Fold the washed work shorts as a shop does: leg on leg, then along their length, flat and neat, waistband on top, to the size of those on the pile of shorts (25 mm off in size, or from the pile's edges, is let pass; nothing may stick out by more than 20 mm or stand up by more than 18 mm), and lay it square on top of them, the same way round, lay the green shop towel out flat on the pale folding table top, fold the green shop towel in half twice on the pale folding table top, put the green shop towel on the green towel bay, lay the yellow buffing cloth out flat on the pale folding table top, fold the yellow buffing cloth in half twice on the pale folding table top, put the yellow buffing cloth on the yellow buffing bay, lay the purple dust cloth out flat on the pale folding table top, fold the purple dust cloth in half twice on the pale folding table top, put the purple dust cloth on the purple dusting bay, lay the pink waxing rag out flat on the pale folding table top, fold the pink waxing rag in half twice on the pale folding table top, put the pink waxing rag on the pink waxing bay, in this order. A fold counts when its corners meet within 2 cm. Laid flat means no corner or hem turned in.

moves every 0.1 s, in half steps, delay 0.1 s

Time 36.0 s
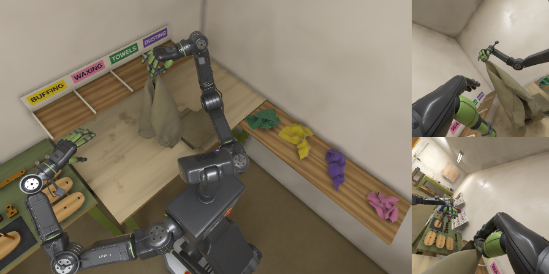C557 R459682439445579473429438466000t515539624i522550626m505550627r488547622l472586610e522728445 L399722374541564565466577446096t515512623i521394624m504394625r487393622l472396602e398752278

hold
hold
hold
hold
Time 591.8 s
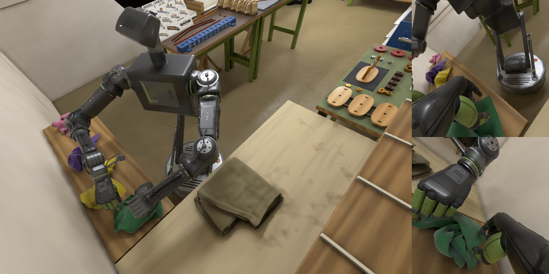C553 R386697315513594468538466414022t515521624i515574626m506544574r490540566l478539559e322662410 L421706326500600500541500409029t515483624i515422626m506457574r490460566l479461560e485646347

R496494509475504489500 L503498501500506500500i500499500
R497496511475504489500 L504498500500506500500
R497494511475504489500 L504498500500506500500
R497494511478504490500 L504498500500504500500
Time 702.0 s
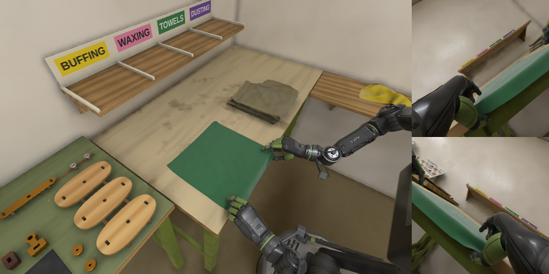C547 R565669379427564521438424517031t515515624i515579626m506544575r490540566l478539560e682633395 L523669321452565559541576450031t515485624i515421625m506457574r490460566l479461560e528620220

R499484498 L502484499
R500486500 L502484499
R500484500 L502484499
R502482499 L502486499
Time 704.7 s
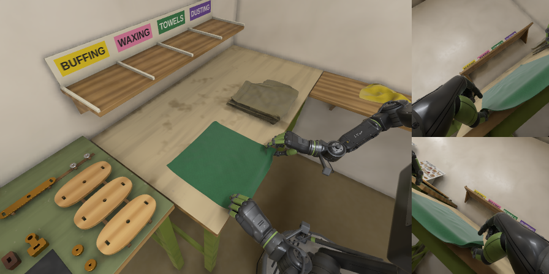C547 R565662378427564521438424517016t515524624i516567626m506544575r490540566l478539560e682630397 L523662321452564559541576450016t515476625i515433626m506457574r490460566l479461560e527617218

Rt500505500i500494500 Lt500495500i500506500
Rt500505500i500493500 Lt500495500i501506500
Rt500505500i501493500 Lt500495500i501506500
Rt500505500i501493500 Lt500495500i501506500
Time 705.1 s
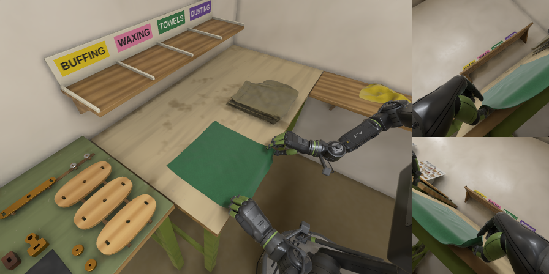C547 R565662378427564521438424517007t515529625i516560626m506544575r490540566l478539560e682630397 L523662321452564559541576450008t515471625i516440626m506457574r490460566l479461560e527617218

Rt500505500i501493500 Lt500495500i501506500
Rt500505500i501493499 Lt500495500i501506500
Rt500505500i501493499 Lt500495500i501506499
Rt500505500i501495499 Lt500495500i501507499
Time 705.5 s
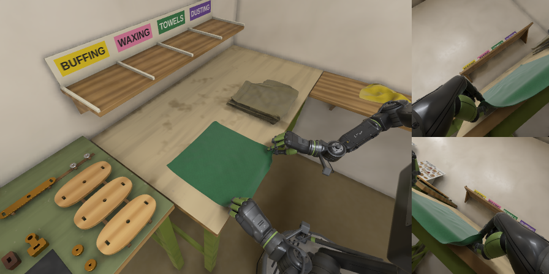C547 R565662378427564521438424517000t516535625i517551625m506544575r490540566l478539560e682630397 L523662321452564559541576450000t515464625i517448626m506457574r490460566l479461560e527617218

Rt499506500 L502500499t499495500
R501498502t499507499 L504500499t499494500
Rt500508499i500496499 L503500497t500492499
Rt500508499i500498499 L503498497t500492497i500505498l500500499
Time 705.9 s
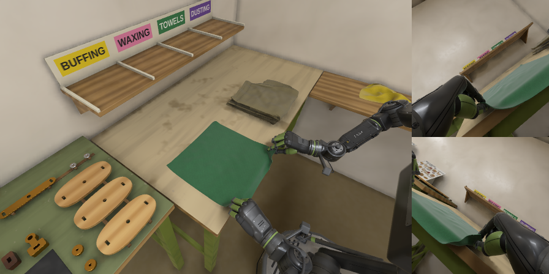C547 R565662379427564521438424517000t515538625i517552626m506544575r490540566l478539560e682630397 L524662321452564559541576450000t515463626i517449626m506457574r490460566l479461560e527617218

Rt500508497i500494498m500500499r500500499 L503500497t501488495i501510496m500500497r500500498l500500498
Rt501513496i501490497m500500497r500500497l501501498 L503500497t502483494i502514494r500500497l501500497
R501500502t501516494i502486495 L501500497i502513495m500500497r500500497
Rm500500497r500500497l501500497 L501498497m500500497r500500497l501499497
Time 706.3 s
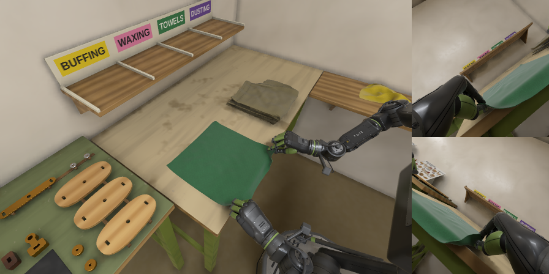C547 R565662379427564521438424517000t515539625i517551626m506544573r490540564l479539559e682630397 L524662320452564559541576450000t514463625i517452625m506457572r490460564l479461558e527617217

Rt502516495m500500497r500500497l500500498 L501500497m500500497r500500497
R503498501m500500497r500500497l500500498 L501500497m500500497r500500497l500500498
Rm500500497r500500497l500500498 L499498498m500500497r500500497l500500498
Rm500500497r500500497l500501498 L501498497m500500497l500500498
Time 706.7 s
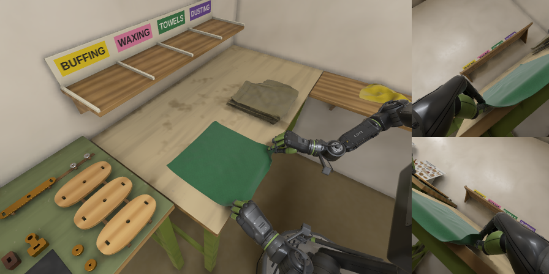C547 R565662379427564521438424517000t515539626i517551625m506544569r490540561l479540556e682630397 L524662320452565559541576450000t514463625i517451625m506457568r490460560l479460555e527617217

Rm500500497l500501498 Lm500500497r500499497l500499498
Rm500500497r500501497l500501498 Lm500500497l500499498
Rm500500497l500501498 L501498497m500499498
Rl500501498 Lm500499498r500499499l500499499
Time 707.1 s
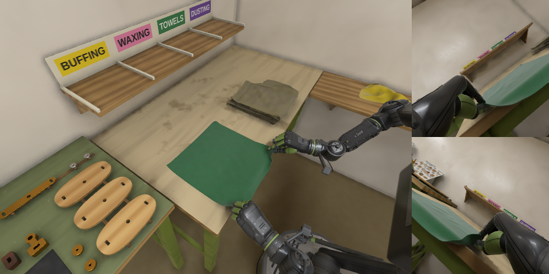C547 R565662379427564521438424517000t515539626i517551625m506544565r490541557l478541553e682630397 L524662319452564559541576450000t514463625i517451625m506456564r490459557l479459552e527617217

Rm500501498r500501499 Lm500499499l500499499
Lr500499499
Rr499502499 Lr499499499
Lr499499499
hold
Lr500499500
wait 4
R498486505497500497500 L497484503497498499500
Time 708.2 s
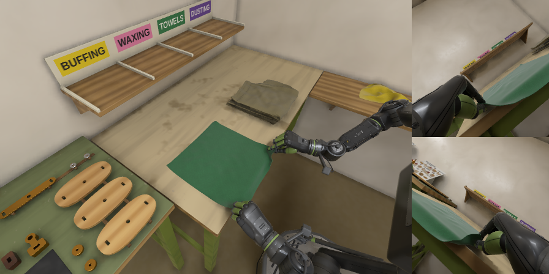C547 R565662379427564521438424517000t515539626i517551625m506545563r490543556l478542551e682630397 L524662319452564559541576450000t514463625i517451625m506455563r490457556l478458551e527616217

R495470509495502493500 L490468508494496496500
R492452512494504490500 L484452508491496493500e487468499
R488440513493504488500 L482440509489496489500
R484432513492504486500 L478432511487494488500
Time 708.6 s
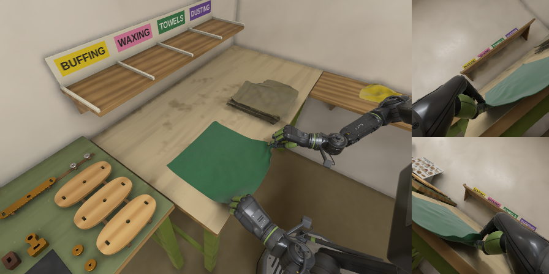C547 R564655381431569520434428522000t515539626i517551625m506545563r490543556l478542551e681626400 L522655321453569555545572447000t514463625i517451625m506455563r490457556l478458551e526613216

R480430508490504485500e463456532 L477426511487494488500
R480428508489506483500 L474424510487498488500
R480426510490506485500 L470424510489502487500
R481422506489506487500 L465424510489502487500
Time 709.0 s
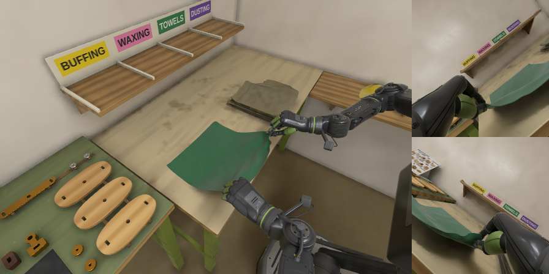C547 R560640384440578517427438529000t515539626i517551625m506545563r490543556l478542551e675618406 L516640323458578546552562442000t514463625i517451625m506455563r490457556l478458551e523603216

R479422502489506487500 L462424507490502487500e495442493
R477420496489506487500 L458424504490502487500
R474422493489506487500 L458422502490502487500
R477426485489504487500 L462428498490502487500
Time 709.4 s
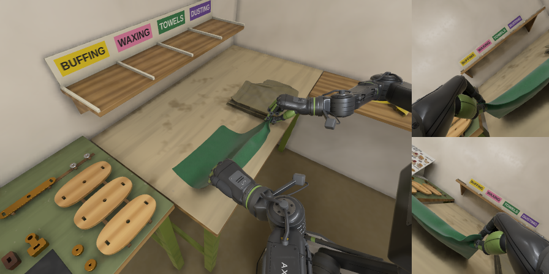C547 R555624384448584513424447537000t515539626i517551625m506545563r490543556l478542551e664609411 L508624325467585541557552437000t514463625i517451625m506455563r490457556l478458551e522591214

R480428482489504487500e433456509 L467432494490504487500
R483438479489506489500 L476440488491506488500
R486444475490508491500 L482446481493506492500e509470486
R490446474491510495500 L484448476493506494500
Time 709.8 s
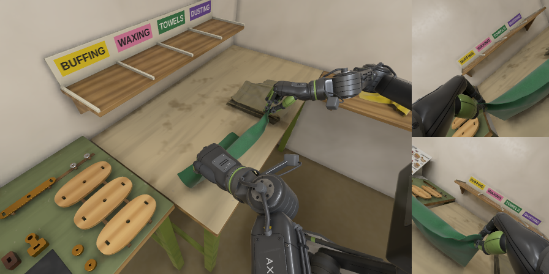C547 R550609379457590507421458545000t515539625i517551625m506545563r490543556l478542551e647600412 L501610322476591535558542431000t514463625i517451625m506455563r490457556l478458551e523582211

R491448471492510497500 L483450472493508494500
R490452465493510498500 L486452469494510496500
R489450461493510498500 L485450467494510496500
R491452456492512497500 L485452467494510496500
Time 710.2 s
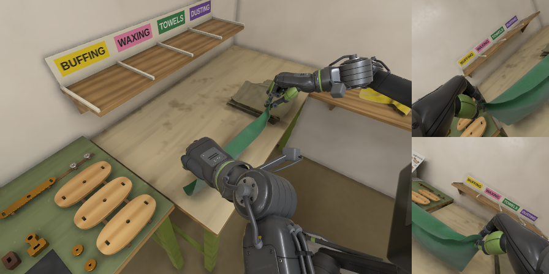C547 R548600373458591505424462552000t515539625i517551625m506545563r490543556l478542551e638595411 L497600317481593533556537426000t514463625i517451625m506455563r490457556l478458551e525579208

R494456453492512497500 L481452469496510495500
R496456446493510498500 L478450466494510496500
R496456441493510498500e441444470 L477452464494510496500e502496499
R498456434490510497500e448422467 L478454461494510496500e505490496
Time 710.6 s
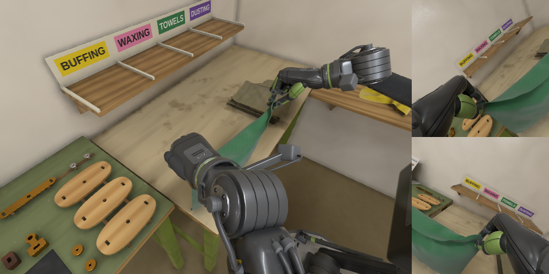C547 R546591362460592503428467560000t515539625i517551625m506545563r490543556l478542551e623588405 L493590309487594530551533420000t514463625i517451625m506455563r490457556l478458551e527577205

R499458432492510497500e455412462 L481458458493510494500
R501458426492510497500e458410454 L480456456494508496500
R501458422491510499500e464406448 L479460457494508496500
R504464417491510499500e470404441 L477464453494510496500
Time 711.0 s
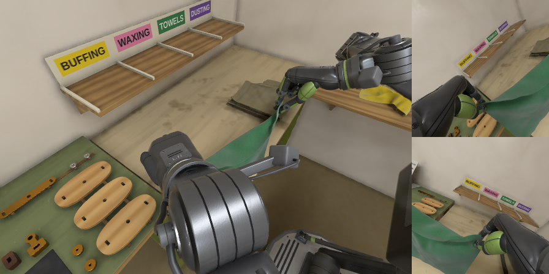C547 R545582346463593500432472568000t515539625i517551625m506545563r490543556l478542551e613570397 L488582300492596527547527416000t514463625i517451625m506455563r490457556l478458551e528576204

R507470415492510497500e479402435 L478466451494510496500
R511474414492510497500e488402427 L479468446494510496500
R512474411492510497500e495406418 L480468443494510496500
R510476412493508498500e499416416 L482474445494508496500
